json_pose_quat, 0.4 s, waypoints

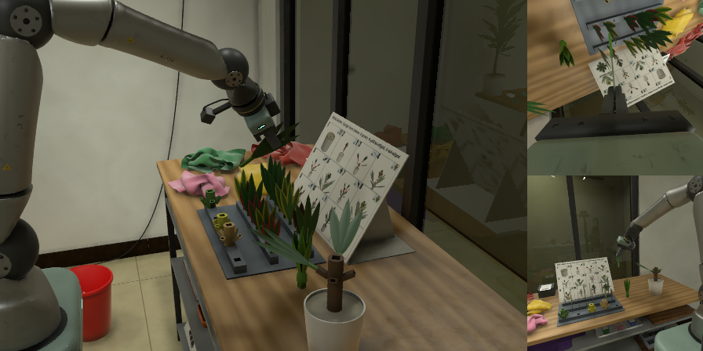R 574 171 333, 50 35 -79, 0 92 40, 1. Base. Camera 229 -918 703, 26 89 -37, 96 -29 -2
{"arm": {"position": [0.574, 0.171, 0.333], "rotation": [0.256, 0.052, 0.945, 0.199], "gripper": 0.001}, "base": [0.000, 0.000, 0.000]}

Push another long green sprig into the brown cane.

{"arm": {"position": [0.611, 0.034, 0.312], "rotation": [0.222, 0.019, 0.919, 0.326], "gripper": 0.000}}
